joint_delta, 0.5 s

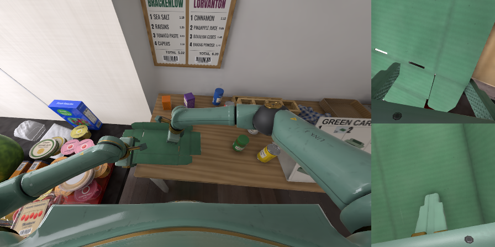R joints 72 5 -102 76 91 -61 3, 429 86 16, 2 34 -94, 100 -4 0, 0. L joints 19 53 -51 125 53 -91 -6, 359 243 19, 34 -2 -94, -94 4 -34, 100. Torso joints 382. Base. Head 0 54. Camera 122 0 589, 58 0 -81, 0 -100 0

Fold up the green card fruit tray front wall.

R492495498486498504491501 L515506508517531473510499 B500500500
